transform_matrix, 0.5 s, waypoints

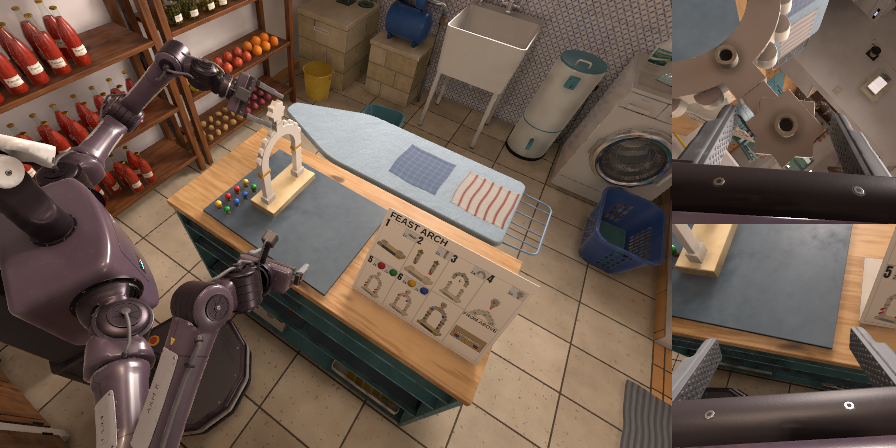R 412 -253 281, 58 41 -71, 57 -82 0, 110. L 637 154 369, 69 -57 -46, 67 24 70, 79. Base. Camera 253 -610 968, 39 44 -81, 80 -60 6
right matrix: 0.581 0.570 0.581 0.412 0.400 -0.822 0.406 -0.253 0.709 -0.004 -0.706 0.281; gripper: 0.110
left matrix: 0.289 0.668 0.686 0.637 0.788 0.242 -0.567 0.154 -0.544 0.704 -0.456 0.369; gripper: 0.079
base: 0.000 0.000 0.000

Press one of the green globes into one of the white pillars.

right matrix: 0.581 0.570 0.581 0.412 0.401 -0.822 0.406 -0.253 0.708 -0.003 -0.706 0.281
left matrix: 0.289 0.668 0.686 0.624 0.787 0.242 -0.567 0.166 -0.544 0.704 -0.456 0.379
